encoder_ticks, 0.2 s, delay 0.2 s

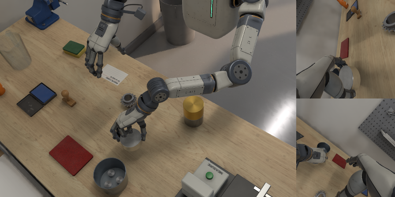R joints 102 23 -74 86 -113 93 -121, 530 -46 311, 0 0 -100, 100 0 0, 96, tips 15 -12 123, 21 106 124, 4 106 125, -13 107 122, -28 104 102. L joints 61 21 -52 69 50 -60 -27, 621 80 96, 31 21 -93, -57 82 0, 68, tips 15 -7 125, 24 -89 125, 6 -90 125, -10 -43 56, -22 -42 51. Torso joints 649. Camera 908 556 995, -39 -47 -79, -65 75 -12
3213,2313,1201,3023,764,3109,667,96,15,-12,123,21,106,124,4,106,125,-13,107,122,-28,104,102,2747,2285,1455,2832,2616,1362,1743,68,15,-7,125,24,-89,125,6,-90,125,-10,-43,56,-22,-42,51,649

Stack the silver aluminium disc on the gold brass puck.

3213,2313,1201,3024,764,3109,668,96,15,-12,123,21,106,124,4,106,125,-13,107,122,-28,104,102,2732,2380,1481,3038,2626,1258,1827,53,17,-43,119,23,-70,124,6,-71,122,-10,-42,56,-21,-41,51,649
